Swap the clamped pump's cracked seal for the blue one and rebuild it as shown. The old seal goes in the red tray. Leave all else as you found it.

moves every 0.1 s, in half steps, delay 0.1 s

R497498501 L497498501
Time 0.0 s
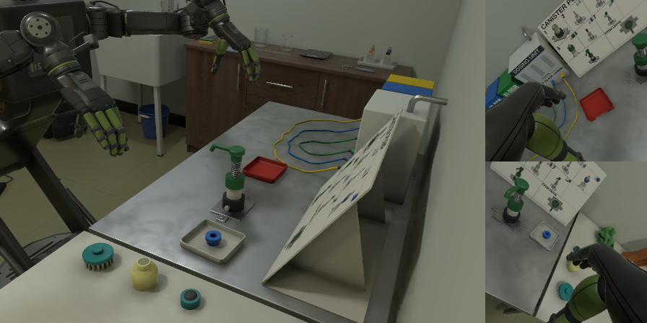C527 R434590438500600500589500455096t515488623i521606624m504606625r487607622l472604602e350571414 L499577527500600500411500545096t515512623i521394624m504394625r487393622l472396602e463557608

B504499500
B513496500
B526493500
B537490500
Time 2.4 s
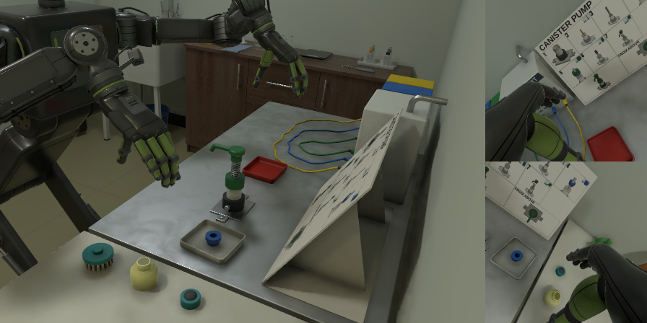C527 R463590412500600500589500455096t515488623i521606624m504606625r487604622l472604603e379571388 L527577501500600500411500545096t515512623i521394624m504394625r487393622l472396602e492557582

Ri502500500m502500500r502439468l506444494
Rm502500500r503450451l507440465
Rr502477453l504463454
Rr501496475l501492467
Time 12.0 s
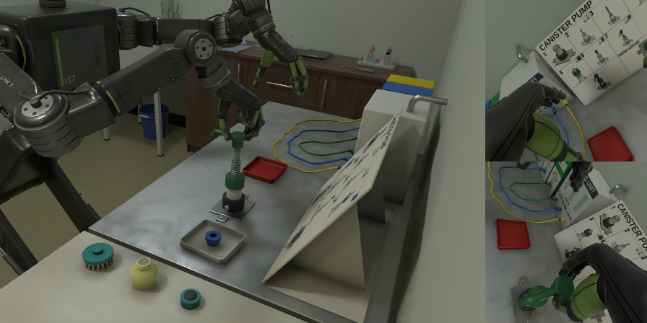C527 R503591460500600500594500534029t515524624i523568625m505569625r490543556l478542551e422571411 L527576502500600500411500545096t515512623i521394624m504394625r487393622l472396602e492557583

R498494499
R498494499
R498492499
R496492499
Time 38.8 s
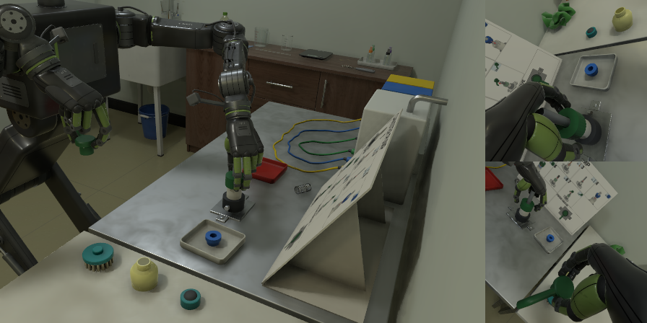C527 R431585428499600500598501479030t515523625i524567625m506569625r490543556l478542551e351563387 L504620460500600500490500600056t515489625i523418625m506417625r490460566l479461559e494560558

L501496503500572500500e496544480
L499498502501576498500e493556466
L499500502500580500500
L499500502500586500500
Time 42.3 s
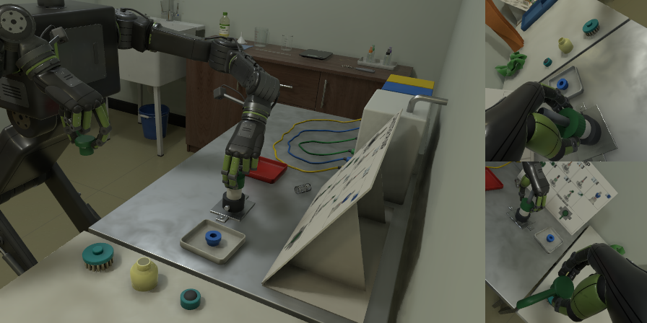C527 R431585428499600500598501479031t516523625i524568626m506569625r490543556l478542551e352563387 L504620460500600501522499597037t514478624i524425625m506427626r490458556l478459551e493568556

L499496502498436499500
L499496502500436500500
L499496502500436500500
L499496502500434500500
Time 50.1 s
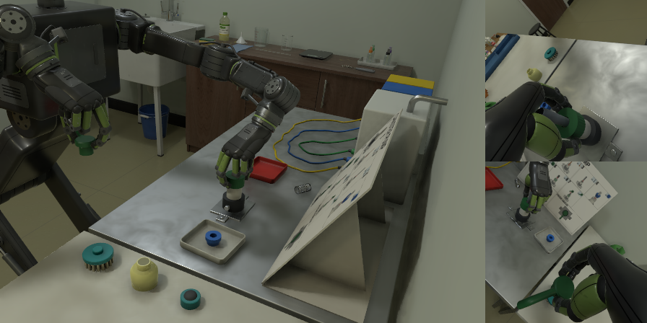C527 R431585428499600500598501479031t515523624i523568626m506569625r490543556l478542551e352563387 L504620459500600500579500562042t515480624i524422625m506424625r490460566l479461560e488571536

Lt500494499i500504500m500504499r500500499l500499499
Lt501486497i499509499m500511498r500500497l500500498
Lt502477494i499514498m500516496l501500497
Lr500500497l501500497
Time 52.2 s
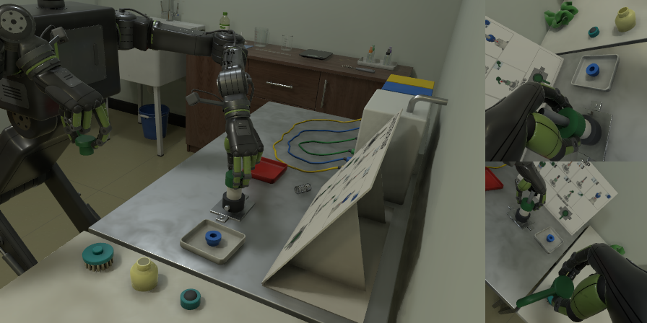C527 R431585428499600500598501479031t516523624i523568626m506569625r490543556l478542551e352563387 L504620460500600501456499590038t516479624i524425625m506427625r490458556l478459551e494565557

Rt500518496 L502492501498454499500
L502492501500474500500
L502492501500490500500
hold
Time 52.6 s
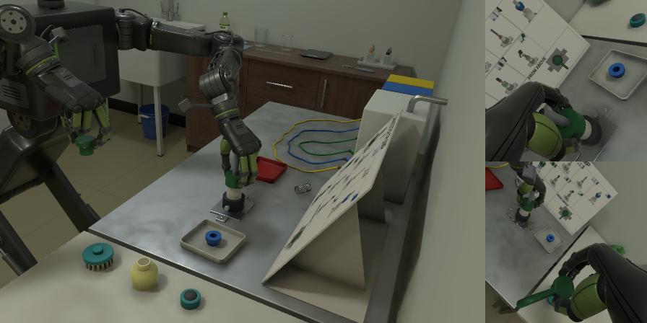C527 R431585428499600500598501479031t515523624i523568626m506569625r490543556l478542551e352563387 L504620460500600500432500573038t516480624i524426625m506427625r490458556l478459551e493566555

hold
L501492503498484499500
L501492503498466499500
L502492501500450500500e496492463
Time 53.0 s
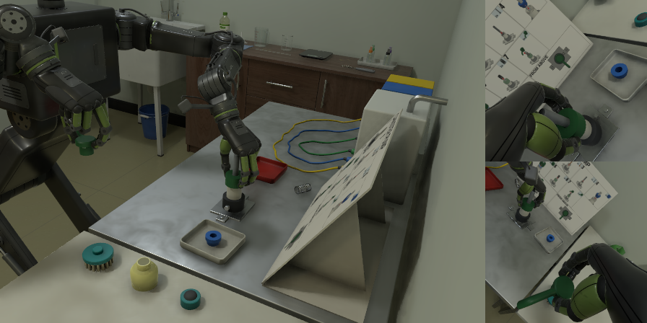C527 R431585428499600500598501479031t515523624i523568626m506569625r490543556l478542551e352563387 L504620460500600500426500567038t516479624i524426625m506427625r490458556l478459551e493566553

L502492501500438500500
L502494501500434500500
L502494501500432500500t501474493i499510498m500512496r500499500
L504494501501432498500
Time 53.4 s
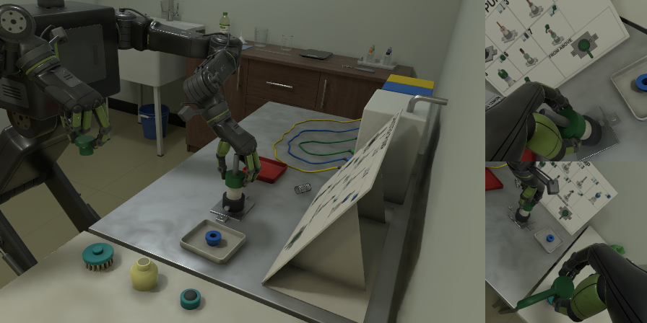C527 R431585428499600500598501479031t515523624i523568626m506569625r490543556l478542551e352563387 L504620460499600500402499521038t515480624i524427625m506428625r490457556l478459551e491567542

L504494501501432498500e480500436
L503494503500430500500
L503494503500430500500t505473493
L503494503502430501500e472488440
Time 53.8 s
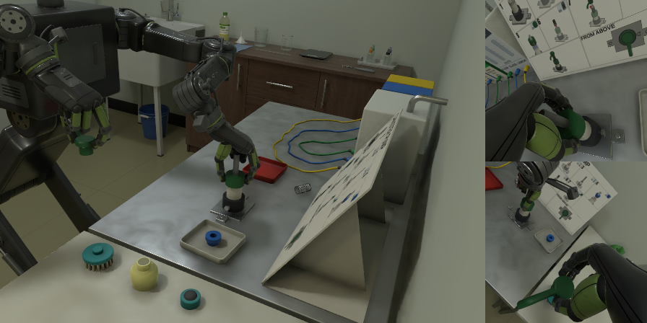C527 R431585428499600500598501479031t515523624i523568626m506569625r490543556l478542551e352563387 L504619459500600499403500476038t513480624i524427625m506428625r490457556l478459551e486568529

L502494505502434501500e473468442
L502492505501444498500
L503492503500458500500e479492463
L503492503500476500500
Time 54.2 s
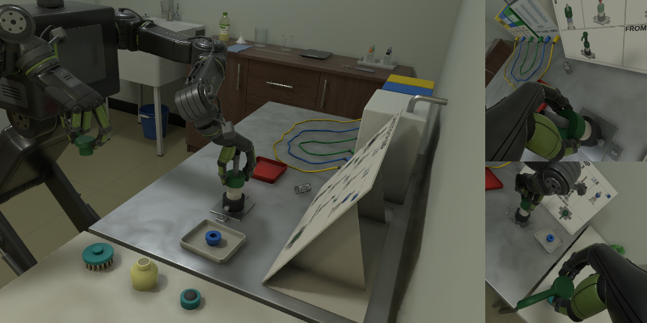C527 R431585428499600500598501479031t515523624i523568626m506569625r490543556l478542551e352563387 L504619459500600500423500437038t513480624i524427625m506427625r490457556l478459551e481565519

Lt506473492
hold
hold
Lt503486497i499505499m500506498
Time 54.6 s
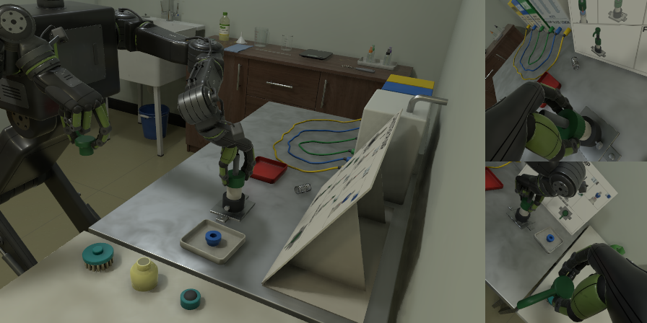C527 R431585428499600500598501479031t515523624i523568626m506569625r490543556l478542551e352563387 L504619459500600500427500432038t514480624i524427625m506428625r490457556l478459551e480565518

Lt499500500i500501500m500501500
Lt500502500i500498500m500498500
Lt500503500i500495500m500495500
L499496504t501507500i500490500m500490500r500501502l500501501
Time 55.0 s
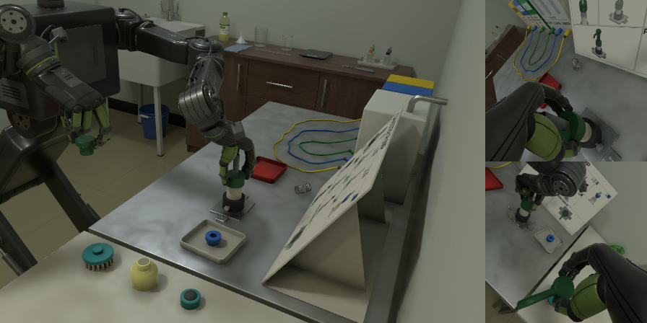C527 R431585428499600500598501479031t515523624i523568626m506569625r490543556l478542551e352563387 L505619460501600500427500432045t513485624i524425625m506425625r490457556l478459551e480564518

Lt502507500i500493500m500492500r500500504l500501504
Lt502505500r500501504l500501503
Lt501500500l501501505
Rt502518495i499490497m500493498 Lr500503504l501500503
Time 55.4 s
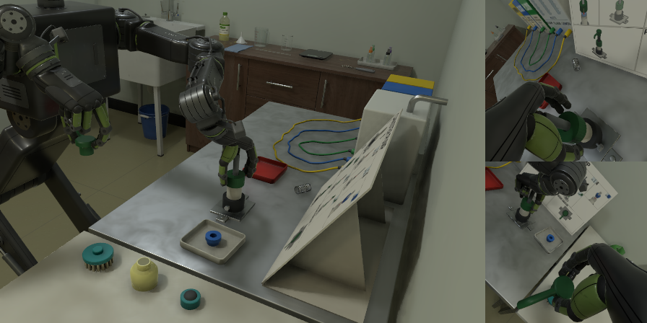C527 R431585428499600500598501479031t515523624i523568626m506569625r490543556l478542551e352563387 L504619460500600500427500432058t515491624i524418625m506417626r490458560l478460555e480564518

Lr500502504l500500503
Ll500500502
Lr500500502
Lr500500502
L499500502500508500500l501500501
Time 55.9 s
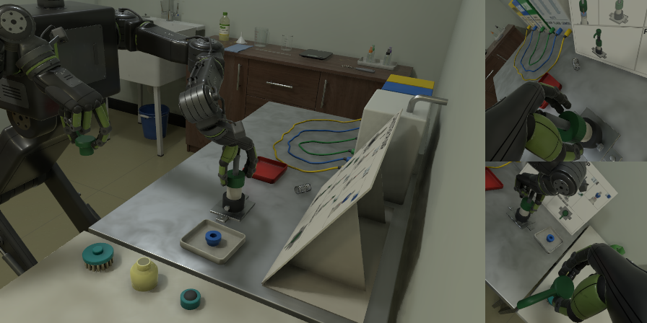C527 R431585428499600500598501479031t515523624i524568625m506570625r490543556l478542551e352563387 L504619460500600500427500432056t515489624i524418625m506417626r490460565l478460559e480564518

L499500502500524500500
L499500504500548500500l501501501
L501498504500574500500
L501498504500590500500e537480576
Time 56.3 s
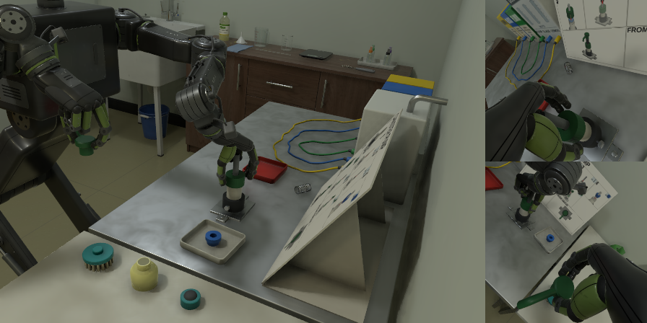C527 R431585428499600501598501479031t515523624i524568625m506570625r490543556l478542551e352563387 L504619459500600500408500462056t515489624i524418625m506417626r490460566l479461560e485563526

L499498504499594502500
L499498502499596502500
L499496502497596501500e523486580
L499498502498596499500
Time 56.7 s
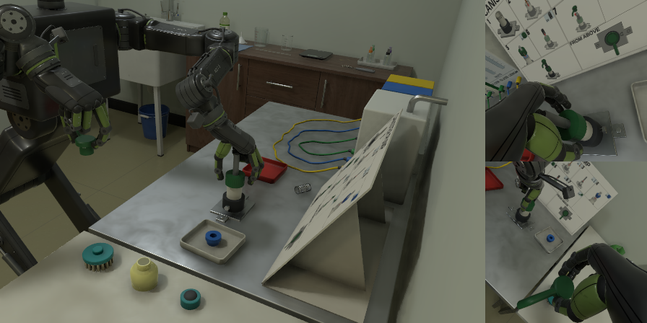C527 R431585428499600500598501479031t515523624i524568625m506570625r490543556l478542551e352564387 L504619460500600501406500533056t515489624i524418625m506417626r490460566l479461560e492559544

L499496502498596499500
L499498504499592502500
L499496502499584502500e505490540
L502498501497578501500
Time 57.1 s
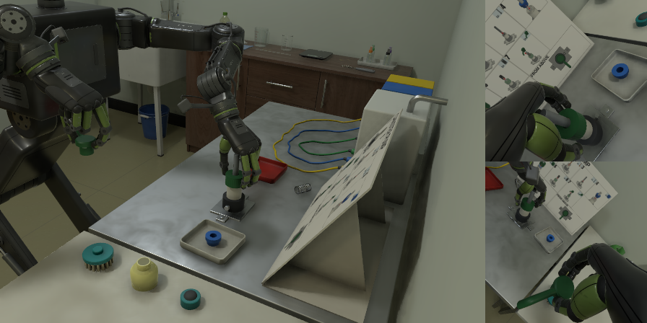C527 R431585428499600500598501479031t515523624i524568625m506570625r490543556l478542551e352563387 L504619460500600501449499586056t515489624i524418625m506417626r490460566l479461560e494558557

L502496501497572501500
L501498503499568502500
L501498503500570500500
L499498502498572499500e496550475
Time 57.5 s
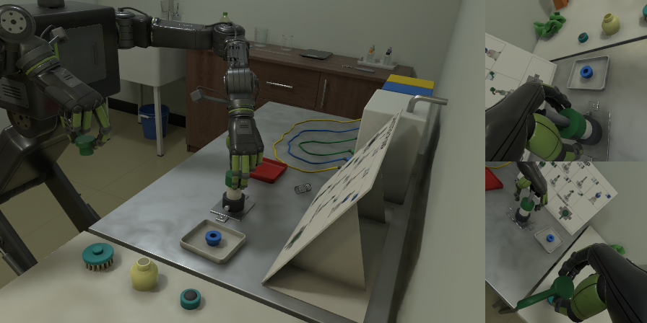C527 R431585428499600500598501479031t515523624i524568625m506570625r490543556l478542551e352563387 L504619460500600501494499600056t515489624i524418625m506417626r490460566l479461560e494562557

L499498502498574499500
L501500504500580500500
L499500502500590500500
L497498501500580500500
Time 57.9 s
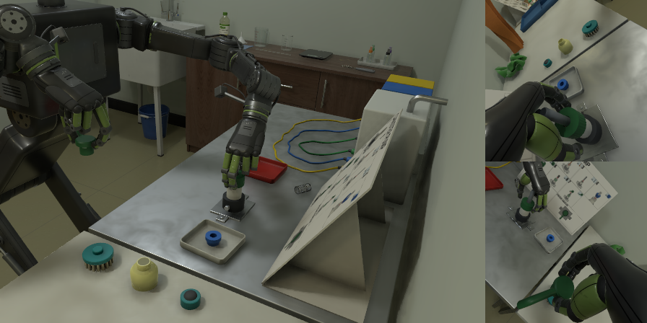C527 R431585428499600500598501479031t515523624i524568625m506570625r490543556l478542551e351563387 L505619460500600500551500586056t515489624i524418625m506417626r490460566l479461560e491570545

L497500501500556500500
L499500504501532498500
hold
Rt503518496m500492498
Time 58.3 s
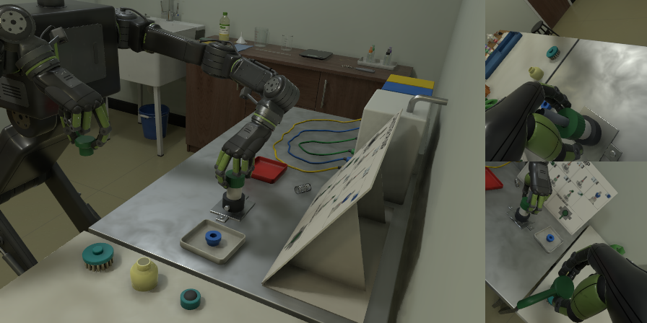C527 R431585428499600500598501479031t515523624i524568625m506570625r490543556l478542551e352563387 L504619460500600500579500562056t515489624i524418625m506417626r490460566l479461560e489569536

L499498502500500500500
L499498502
Lt500499500i500501500m500501500
Lt500495500i500505500m500505500
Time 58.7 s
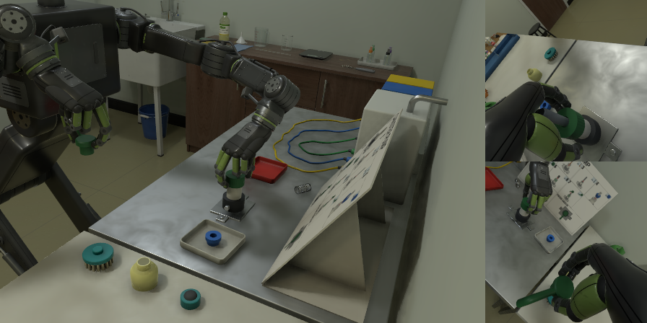C527 R431585428499600500598501479031t516523624i524568625m506569625r490543556l478542551e351563387 L504619460500600500579500562056t515489624i524418625m506417626r490460566l479461560e489569536

hold
Lt500495500i500505500m500505500
Lt500496500i500505500m500505500
Lt500496500i499500500m500505500
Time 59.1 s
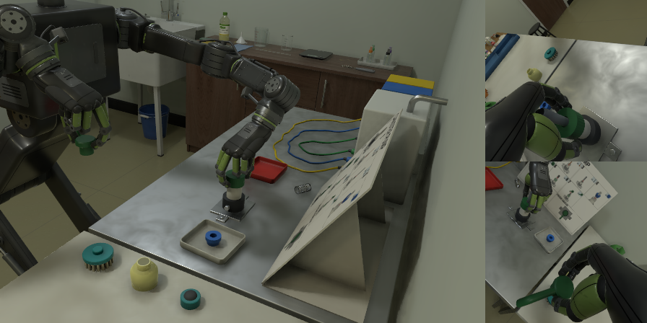C527 R431585428499600500598501479031t516523624i524568625m506569625r490543556l478542551e351563387 L504619460500600500579500562045t515483625i524424625m506423626r490460566l479461560e489569536

Lt500496500i500499500m501500500
Lt500496500
Lt500495500m500499499
Lt500500499m500502499
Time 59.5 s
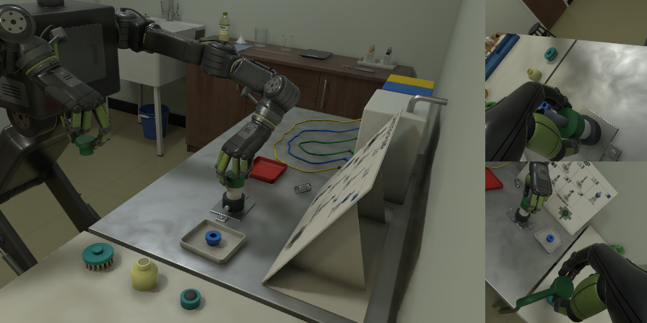C527 R431585428499600500598501479031t516523624i524568625m506569625r490543556l478542551e352563387 L504619460500600500579500562042t515480625i524423625m507423626r490460566l479461560e489569536

Lt501491498i499506499m500508498r500499499l500500499
Rt501518496 Lt501482495i499511498m500512497r500500497l500500497
Lt502475493i499513498m499514496l501500497
Lr500500497
Lm499514496r500500497l501499497
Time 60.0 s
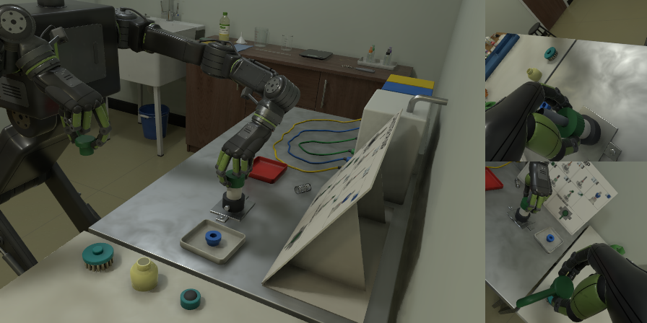C527 R431585428499600500598501479031t516523624i524568625m506569625r490543556l478542551e351563387 L504620460500600500579500562038t515478624i524425625m506424625r490460563l479461557e489569536

Li498512498
Lr500500497l500500498
Lr500500497l500500498
hold
L499496502
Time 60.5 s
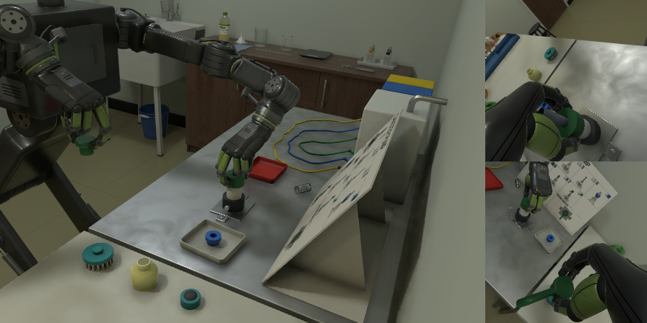C527 R431585428499600500598501479031t516523624i524568625m506569625r490543556l478542551e351563387 L504619460500600500579500562038t515478624i524425625m505425625r490460559l479460553e489569536

Lr500499498l500499498
hold
Rt500518496
Lr500499499l500499499
hold
L499494502500496500500
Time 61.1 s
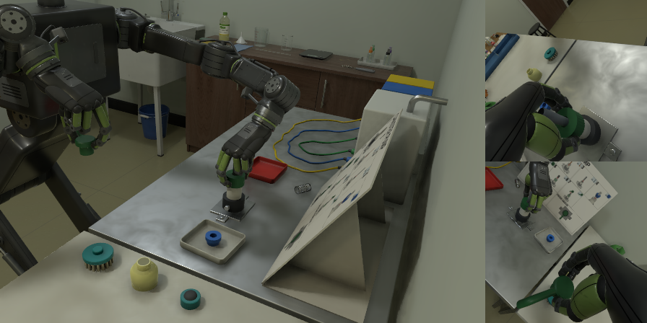C527 R431585428499600500598501479031t515523624i524567625m506569625r490543556l478542551e351563387 L504619460500600500579500562038t515478624i524425625m505425625r490459557l478459551e488569536

L499494502500482500500t501476494r499498499
L499492502498466499500
L499492502498450499500
L501494503498438499500
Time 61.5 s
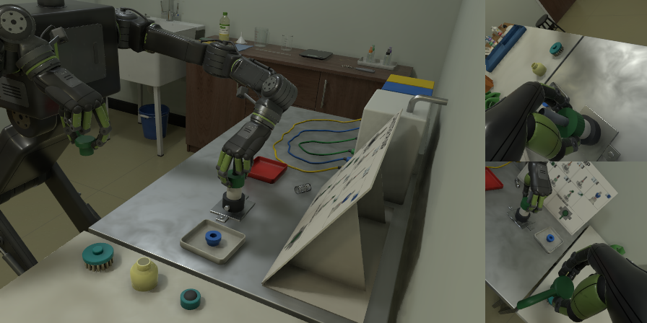C527 R431585428499600500598501479031t515523624i524567625m506569625r490543556l478542551e351563387 L504619460500600500562500579038t515478624i524425625m505425625r490457556l478458551e491570544

L501494503498434499500e514486562
L500494500500432500500
L502494501500430500500
L502494501498432499500t501475493m501512497
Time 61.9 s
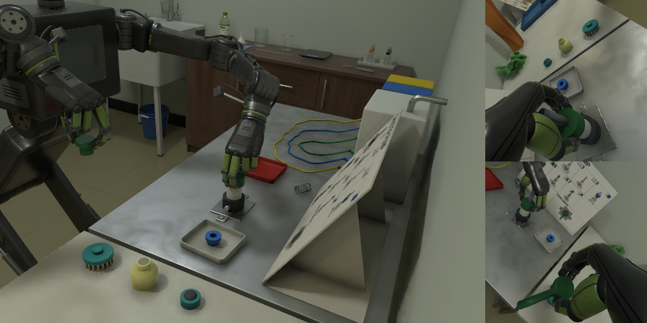C527 R431585428500600500598501479031t515523624i524567625m506569625r490543556l478542551e352563387 L504619460500600501522499598038t515478624i524425625m505425625r490457556l478458551e493567556

L502496501498432499500
L504496501498432499500
L504496501498432499500
L504496501500434500500
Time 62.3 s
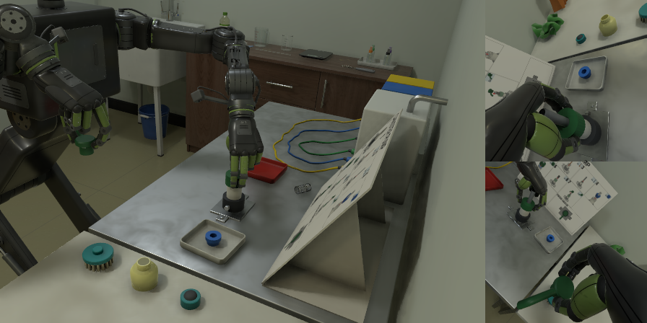C527 R431585428499600500598501479031t515523624i524567625m506569625r490543556l478542551e352563387 L504619460499600500471500596038t515479624i524426625m507425625r490457556l478458551e494562559

L504494501501446498500
L504494501499460497500
Rt502518496i499491498m500492497 L506494502499478497500
L506494502501492498500
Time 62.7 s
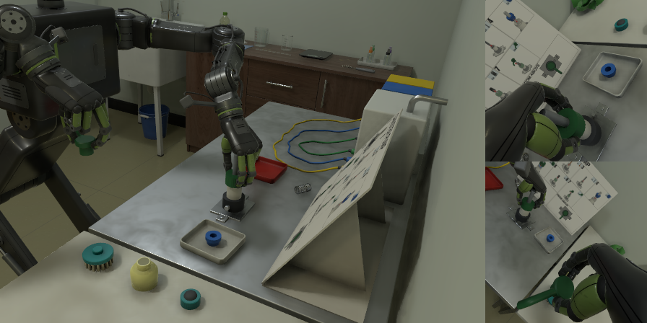C527 R431585428499600500598501479031t515523624i524567625m506569625r490543556l478542551e352564387 L504619460499600499439500580038t515479624i524426625m507426625r490457556l478458551e494562556

hold
hold
L506492502501484498500
L504492501501466498500
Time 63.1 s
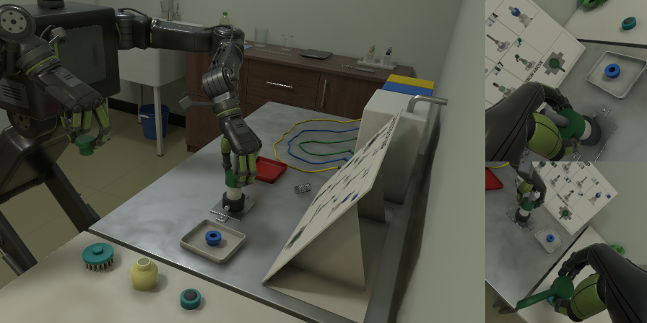C527 R431585428499600500598501479031t515523624i524567625m506569625r490543556l478542551e352564387 L504619460499600500437500578038t515479624i524426625m507426625r490457556l478458551e494561555

L504492501501450498500e497494467
L505492504501438498500e494496456
L505494504501432498500e491500446
L505494504501430498500
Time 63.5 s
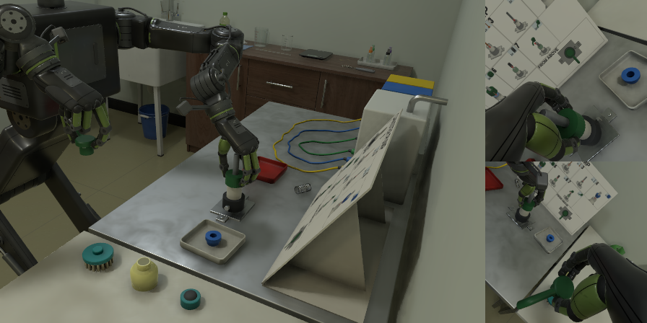C527 R431585428499600500598501479031t515523624i524567626m506569625r490543556l478542551e352563387 L504619459499600500409499542038t514479624i524426625m507426625r490457556l478458551e492561547

L505494504501430498500
L505494504503432499500e483500439
L505494504503432499500
L505492504503430499500
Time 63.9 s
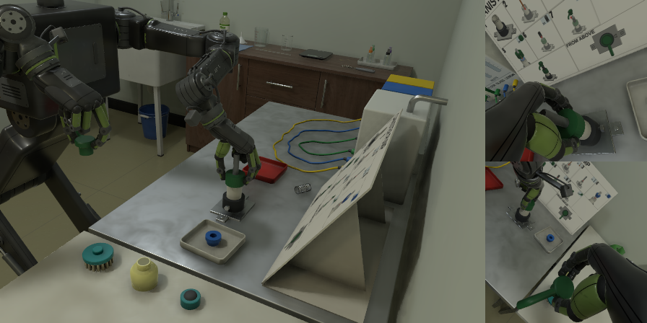C527 R431585428499600500598501479031t515523624i524567626m506569625r490543556l478542551e352564387 L504619459499600499400499499038t513479624i524427625m507426625r490457556l478458551e489563534

L505492504503430499500
L504494506503432499500t504474493i499509498e471498443
Rt503519495 L504492506501444498500e475482449
L502492505501458498500
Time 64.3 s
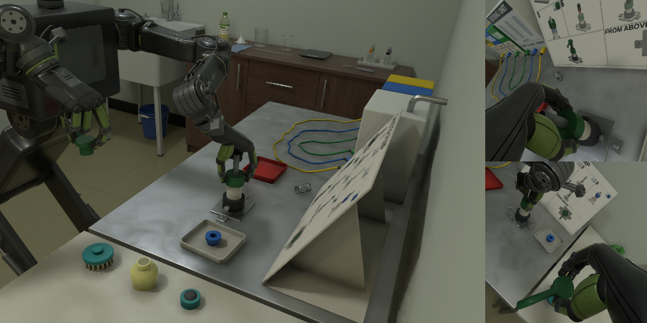C527 R431585428499600500598501479031t515523624i524567626m506569625r490543556l478542551e352563387 L504619459500600499415499447038t512479624i524427625m507426625r490457556l478458551e483563523

L502492507503476499500t506474493
Lt507473492
hold
L504492506500498500500
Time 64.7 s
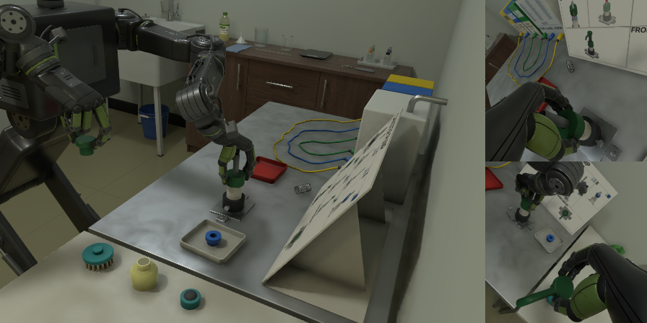C527 R431585428499600500598501479030t516523624i524568626m506569625r490543556l478542551e352563387 L504619459500600500421500439038t514479624i524427625m507426625r490457556l478458551e482563520

hold
Rt501518495
L504492506503488499500
L504490506503476499500
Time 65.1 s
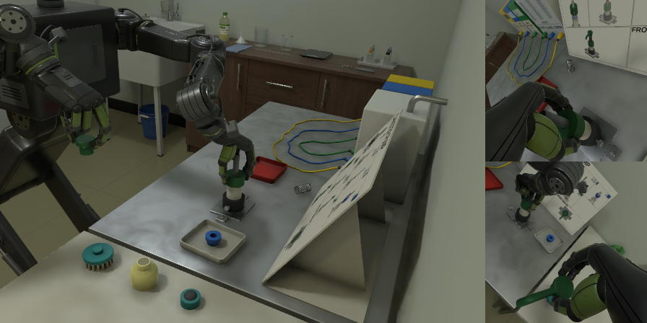C527 R431585428499600500598501479030t516523624i524568626m506569625r490543556l478542551e352563387 L504619459499600499422499438038t514480624i524427625m507426625r490457556l478458551e481563519

L504490506500470500500
L504490506500468500500
L504490506501470498500
L504490506503472499500
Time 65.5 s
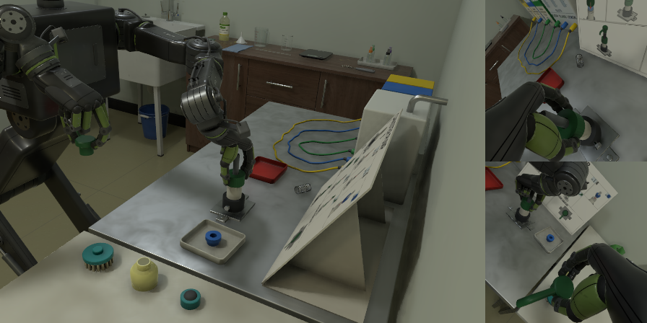C527 R431585428499600500598501479030t516523624i524568626m506569625r490543556l478542551e352563387 L504619459500600499439499421038t514479624i524427625m507426626r490457556l478458551e478565515

L504490506503482499500
hold
L504490508500498500500
hold
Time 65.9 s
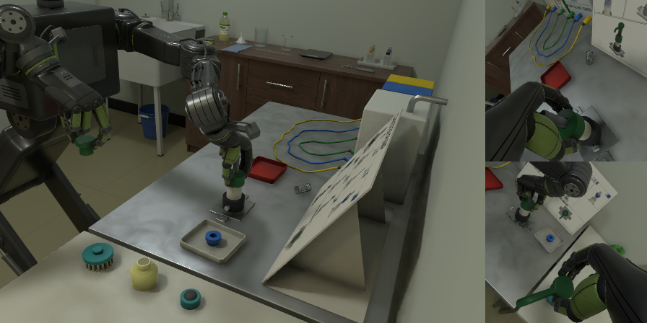C527 R431585428499600500598501479030t516523624i524568626m506569625r490543556l478542551e352563387 L504619459500600500445499416038t514479624i524427625m507426626r490457556l478458551e476565513

hold
Rt500518496 Lt505479495i499507498m499509497
Lt502493499i500502500m500503499
Lt500501500i500499500m500499500
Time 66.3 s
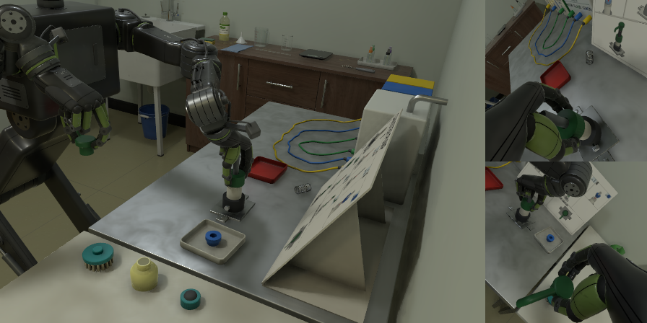C527 R431585428499600500598501479030t516523624i524568626m506569625r490543556l478542551e352563387 L504619459499600499445499416039t514480624i524427625m506426626r490457556l478458551e476565513

L502490505t500503500i500497500m501497500
Lt500504500i500494500m500494500
Lt501508499i500492500m500492500r500502504l500501504
Lt502508499r500501504l500501503
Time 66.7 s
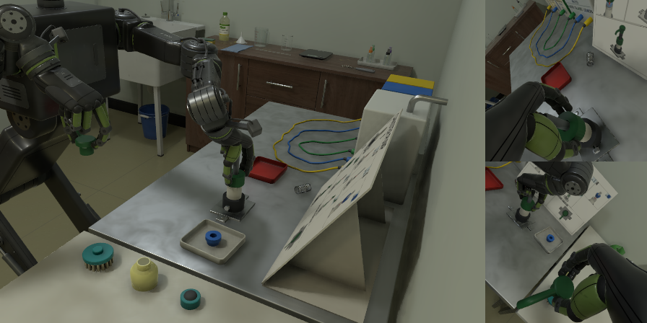C527 R431585428499600500598501479031t515523624i524568626m506569625r490543556l478542551e352563387 L505618459500600500446500416048t513485625i524422625m507421626r490457556l478458551e476564513

Lt501504500m500498500r500502507l501502505
Lt501500500l500500503
Lt500498500r500500504l500500503
Lt500498500r500500502l500500503
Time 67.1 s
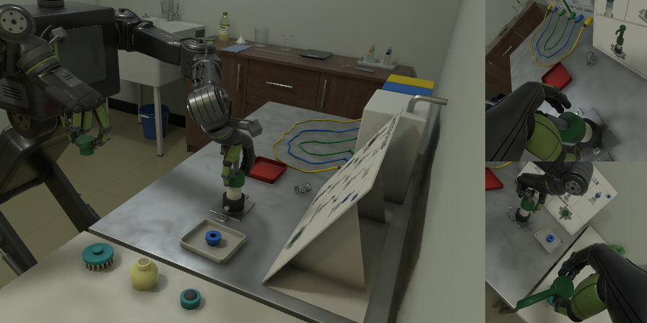C527 R431585428499600500598501479031t515523624i524568626m506569625r490543556l478542551e352563387 L505618459500600500446500416057t515490624i524418625m507418626r490460563l478460556e476564513

Lr500500502l500500502
Ll501500501
L499498504500502500500r500500501l501500501
L499500504500516500500r500500501
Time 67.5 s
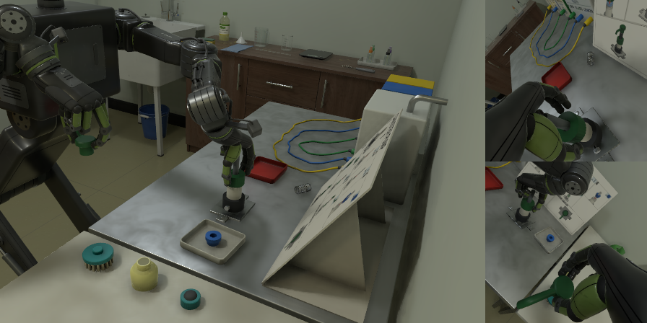C527 R431585428499600500598501479031t515523624i524568626m506569625r490543556l478542551e352563387 L504618460500600500445500416056t515489624i524418625m507418626r490459565l479460559e476564513

L499502504500534500500l500501501
L501500503498558499500e531488545
L501498503498580499500
L499496504500592500500e541476571
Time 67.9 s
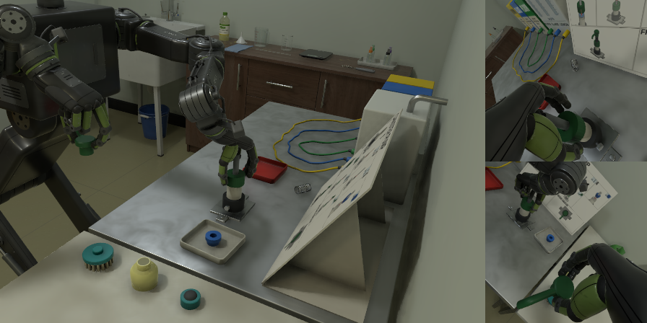C527 R431585428499600500598501479031t515523624i524568626m506569625r490543556l478542551e352563387 L505618459500600500411500454056t515489624i524418625m507418626r490460566l478461560e483562523

L499498504500594500500
L499498504500592500500
L497498503500592500500e526486577
L497498501500592500500
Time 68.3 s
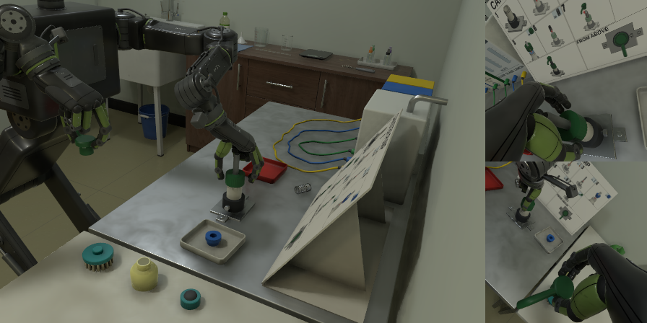C527 R431585428500600500598501479031t515523624i524568626m506569625r490543556l478542551e352564387 L504618460500600501401500515056t515489624i524418625m507418626r490460566l478461560e491559539

L499498502499592502500
L499500504499592502500e515500573
L499498504497590501500
Re498500499 L501496503497582501500e504492544
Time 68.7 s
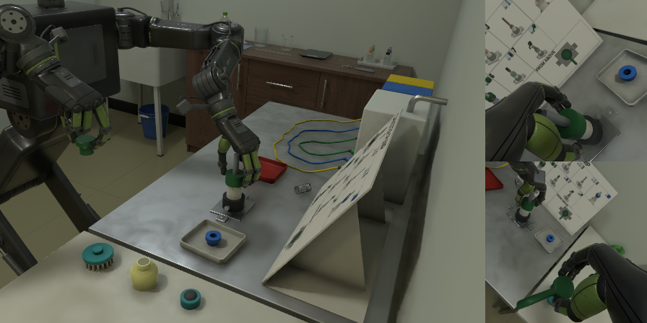C527 R431585428499600500598501479031t515523624i524568626m506569625r490543556l478542551e352563387 L504618460500600501435499576056t515489624i524418625m507418626r490460566l478461560e494558554

L502498501497574501500
L502496501497570501500
L502496501499568502500
L502498501500568500500
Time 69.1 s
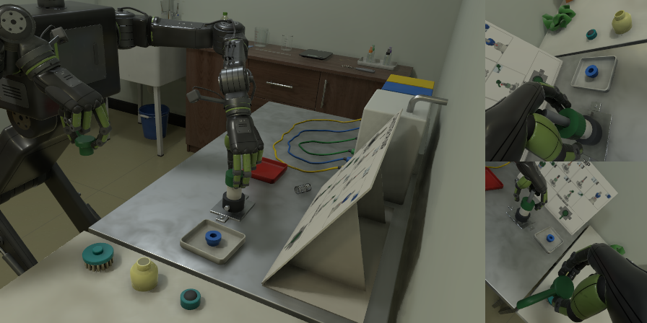C527 R431585428499600500598501479031t515523624i524568626m506569625r490543556l478542551e352563387 L504618460500600501484499599056t515489624i524418625m507418626r490460566l478461560e494559558

L499498502498574499500e497550478
L499498502498578499500e493558466
L501500504500582500500
L499500504500588500500
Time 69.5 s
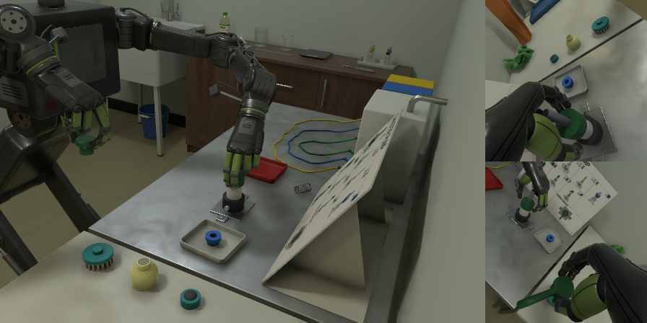C527 R431585428499600500598501479031t515523624i524568626m506569625r490543556l478542551e351563387 L504618460500600501541500591056t515489624i524418625m507418626r490460566l478461560e493569551

L497498501498582499500
Rt502518496 L497502501498562499500
L499502502501538498500
hold
